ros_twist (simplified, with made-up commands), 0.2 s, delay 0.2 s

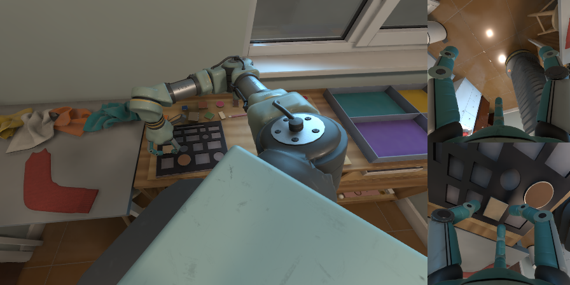R 424 -227 53, 1 -2 -100, -66 75 -2, 52, tips 0 -45 146, 24 15 144, -22 19 145. L 426 511 342, -1 0 -100, 70 -71 0, 142, tips 0 82 147, 71 -41 147, -71 -41 147. Base. Head -53 55. Camera 69 -56 599, 34 -45 -82, -80 -60 0

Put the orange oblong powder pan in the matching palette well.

right_twist: {linear: {x: 0.140, y: -0.119, z: 0.009}, angular: {x: 0.02, y: -0.03, z: -1.28}}
right_gripper: {position: 0.048}
right_thumb: {thumb_x: 0.000, thumb_y: 0.000, thumb_z: 0.000}
right_index: {index_x: 0.000, index_y: 0.000, index_z: 0.000}
right_middle: {middle_x: 0.000, middle_y: -0.005, middle_z: 0.002}
left_twist: {linear: {x: 0.000, y: 0.000, z: 0.000}, angular: {x: 0.00, y: 0.00, z: 0.00}}
left_gripper: {position: 0.142}
left_thumb: {thumb_x: 0.000, thumb_y: 0.000, thumb_z: 0.000}
left_index: {index_x: 0.000, index_y: 0.000, index_z: 0.000}
left_middle: {middle_x: 0.000, middle_y: 0.000, middle_z: 0.000}
cmd_vel: {linear: {x: 0.000, y: 0.000}, angular: {z: 0.00}}
head: {pan: 0.00, tilt: 0.00}
